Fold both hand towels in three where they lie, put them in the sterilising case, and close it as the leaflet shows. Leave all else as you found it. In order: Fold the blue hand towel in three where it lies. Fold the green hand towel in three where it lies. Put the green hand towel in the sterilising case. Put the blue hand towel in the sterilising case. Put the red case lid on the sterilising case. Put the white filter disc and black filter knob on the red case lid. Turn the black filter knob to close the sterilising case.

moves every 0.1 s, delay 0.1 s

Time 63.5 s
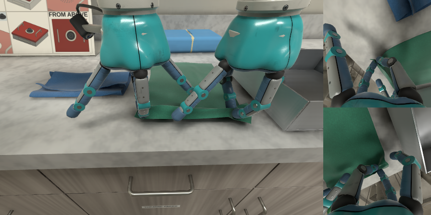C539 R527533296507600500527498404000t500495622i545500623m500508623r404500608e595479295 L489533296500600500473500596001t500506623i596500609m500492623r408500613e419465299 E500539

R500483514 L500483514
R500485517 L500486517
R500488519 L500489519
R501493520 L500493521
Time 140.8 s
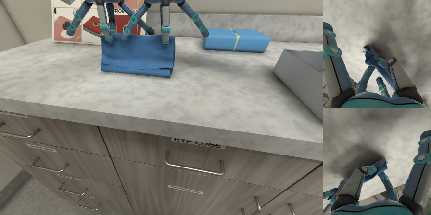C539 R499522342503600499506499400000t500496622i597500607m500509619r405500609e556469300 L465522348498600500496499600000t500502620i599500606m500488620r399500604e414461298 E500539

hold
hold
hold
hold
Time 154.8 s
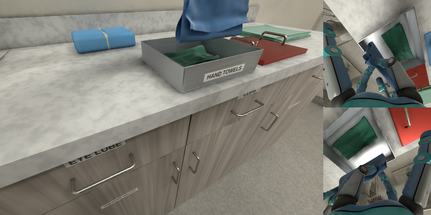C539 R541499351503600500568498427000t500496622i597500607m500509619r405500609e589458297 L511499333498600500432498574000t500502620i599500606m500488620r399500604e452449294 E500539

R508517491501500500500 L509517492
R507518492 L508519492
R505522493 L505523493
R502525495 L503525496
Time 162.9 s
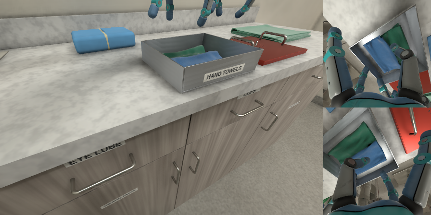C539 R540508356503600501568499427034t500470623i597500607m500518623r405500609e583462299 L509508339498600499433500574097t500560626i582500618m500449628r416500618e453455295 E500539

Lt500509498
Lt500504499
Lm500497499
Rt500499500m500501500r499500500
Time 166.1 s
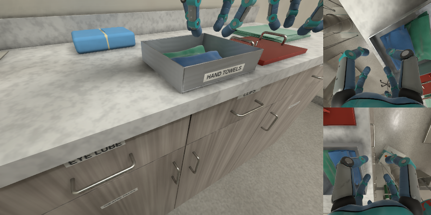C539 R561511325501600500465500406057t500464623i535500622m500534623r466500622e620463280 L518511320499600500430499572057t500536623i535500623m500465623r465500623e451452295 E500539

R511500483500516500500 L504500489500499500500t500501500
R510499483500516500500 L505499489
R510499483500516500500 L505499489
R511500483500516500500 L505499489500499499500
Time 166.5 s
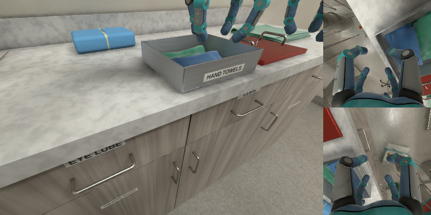C539 R566512318501600500443500418059t500463623i537500623m500536623r463500623e625462275 L520511315499600500430499571059t500537623i537500623m500464623r463500623e452452295 E500539

R510500485500515501500 L504500490
R505499491 L502499494
R501498497500502500500
hold
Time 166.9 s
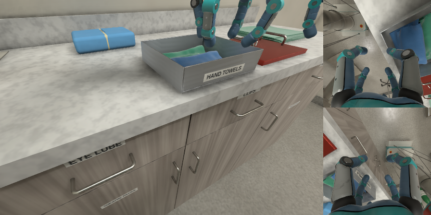C539 R569512313500600500431500428059t500463623i537500623m500536623r463500623e629461271 L521512312500600500429500570060t500537623i537500623m500464623r463500623e452452295 E500539

hold
B499500498
B496500489
R500498498 B490500472
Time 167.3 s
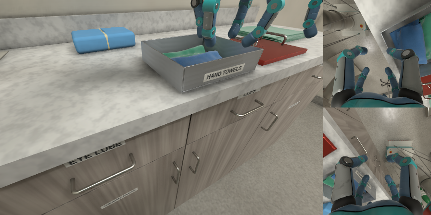C539 R569512313500600500431500428059t500463623i537500623m500536623r463500623e629461270 L521512312500600500429500570060t500537623i537500623m500464623r463500623e452451294 E500539

R501498496500500500500 B485500455
R502498495 B481499444
L501498498 B477497435
B476496427
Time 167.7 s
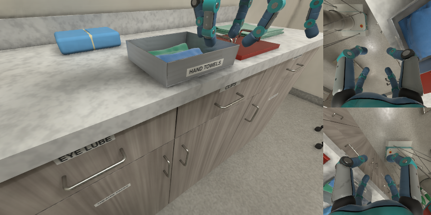C539 R570512313500600499431500428059t500463623i537500623m500536623r463500623e629461271 L521512312500600500429500570060t500537623i537500623m500463623r463500623e452452295 E500539

B478495421
R501498499 L501498499500501500500 B480494424
B484492433
L499499501500500500500 B490490445
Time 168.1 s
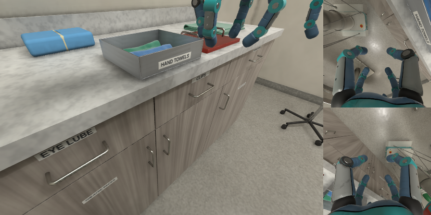C539 R570512313500600500431500428059t500463623i537500623m500536623r463500623e630461268 L521512312500600500429500571060t500537623i537500623m500463623r463500623e454452295 E500539

B496489465
R499499502 B499488477
R498499501 B500487478
B500487471
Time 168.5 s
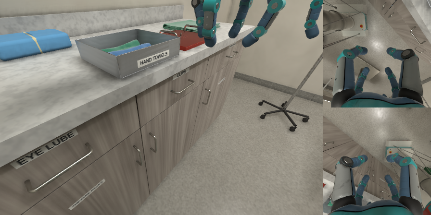C539 R570512313500600499431500428059t500463623i537500623m500536623r463500623e629461269 L521512312500600500429500571060t500537623i537500623m500463623r463500623e453452295 E500539

B500485461
B500484453
B500482445
R501499500 L500499500 B500481437
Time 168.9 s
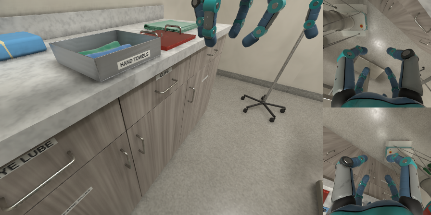C539 R570512313500600500431500428059t500463623i537500623m500536623r463500623e630461267 L521512312500600500429500571060t500537623i537500623m500463623r463500623e454452296 E500539

B500479434
L501498499 B500476433
R500498500 B500473433
B499471434
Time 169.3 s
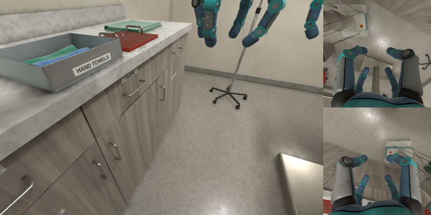C539 R570512313500600500431500428059t500463623i537500623m500536623r463500623e629461271 L522512312500600500429500571060t500537623i537500623m500463623r463500623e452452295 E500539

B499468437
B499465441
B499462451
B498460465
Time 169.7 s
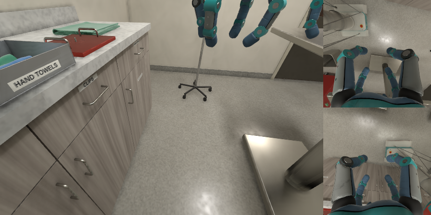C539 R570512313500600500431500428059t500463623i537500623m500536623r463500623e630461268 L522512312500600500429500571060t500537623i537500623m500463623r463500623e454452296 E500539

B498457475
B497456478
R501498499 B497454491
L499499500 B496453499
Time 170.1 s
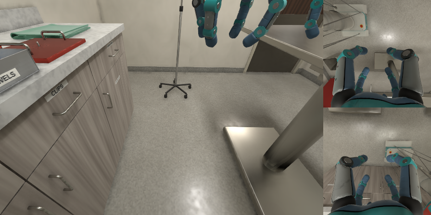C539 R570512313500600500431500428059t500463623i537500623m500536623r463500623e629461271 L522512312500600500429500571060t500537623i537500623m500463623r463500623e452452295 E500539

B499453499
B506453495
B516453508
B525453518
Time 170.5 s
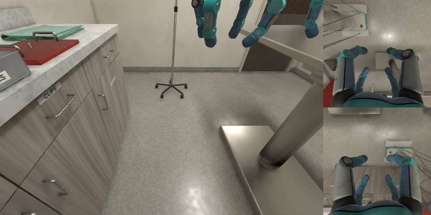C539 R570512313500600500431500428059t500463623i537500623m500536623r463500623e628461272 L521512312500600500429499571060t500537623i537500623m500463623r463500623e452452296 E500539

R497500504 B533454520
L499498501 B541454521
B548455522
B554456523
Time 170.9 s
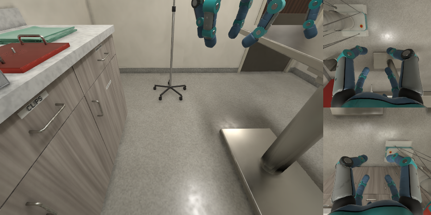C539 R570512313500600500431500428059t500463623i537500623m500536623r463500623e628462274 L521512312500600500429500571060t500537623i537500623m500463623r463500623e452452298 E500539

B560457523
B565459523
L500499500 B568460523
B569461523
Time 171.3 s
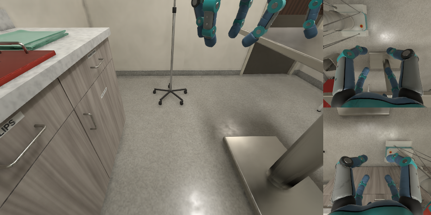C539 R570512313500600500431500428059t500463623i537500623m500536623r463500623e629461275 L521512312500600500429500571060t500537623i537500623m500463623r463500623e452452299 E500539

B570462523
B570463523
B569465523
B566466523
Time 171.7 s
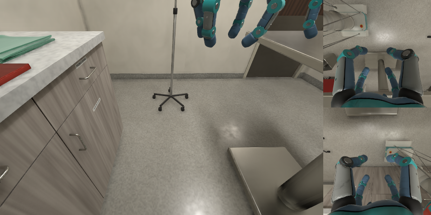C539 R570512313500600499431500428059t500463623i537500623m500536623r463500623e629461271 L521512312500600500429500571060t500537623i537500623m500463623r463500623e452452295 E500539

B562467523
B558468523
B552469523
B545469523
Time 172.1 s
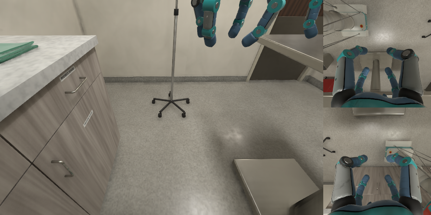C539 R570512313500600499431500428059t500463623i537500623m500536623r463500623e629461273 L521512312500600500429500571060t500537623i537500623m500463623r463500623e452451297 E500539

B539470523
B531470524
B522471524
B514471524
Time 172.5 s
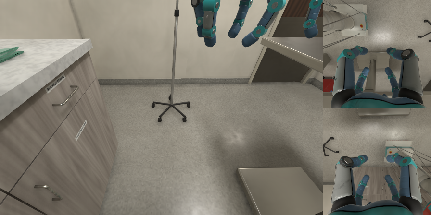C539 R570512313500600499431500428059t500463623i537500623m500536623r463500623e629461271 L521512312500600500429500571060t500537623i537500623m500463623r463500623e452451295 E500539

hold
B501471529
R498498499 B499472522
L500499499 B499474523
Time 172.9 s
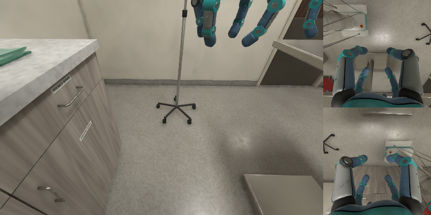C539 R570512313500600499431500428059t500463623i537500623m500536623r463500623e629461271 L521512312500600500429500571060t500537623i537500623m500463623r463500623e452452295 E500539

B499475531
B499476540
L499499500500499500500 B499477549
R499499501 B499478558
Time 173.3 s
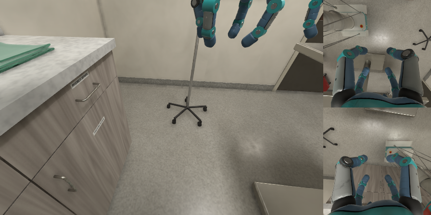C539 R570512313500600500431500428059t500463623i537500623m500536623r463500623e628461274 L521512312500600500429500571060t500537623i537500623m500463623r463500623e450452294 E500539

L499498500 B499480565
B498482569
B497485573
R499498499 B498488573
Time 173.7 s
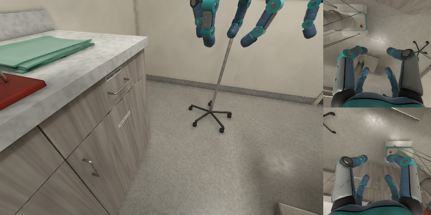C539 R569512313500600499431500428059t500463623i537500623m500536623r463500623e627462275 L521512312500600500429500570060t500537623i537500623m500463623r463500623e450452293 E500539

B498491575
B498493579
L498499500 B498495578
B499498573
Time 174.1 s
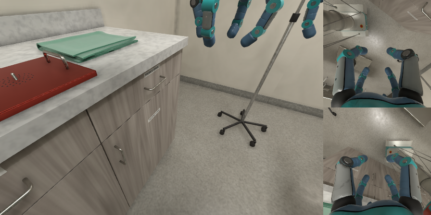C539 R569512313500600499431500428059t500463623i537500623m500536623r463500623e628462271 L521512312500600500429500570060t500537623i537500623m500463623r463500623e451452295 E500539

B499501568
B500504564
B501506558
B501508551
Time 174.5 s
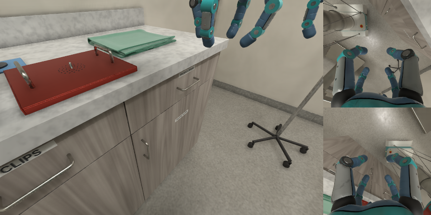C539 R569512313500600499431500428059t500463623i537500623m500536623r463500623e627462274 L521512312500600500429500570060t500537623i537500623m500463623r463500623e450452294 E500539

B501510542
L501498499 B501512532
B500513522
R501499499 B500514512
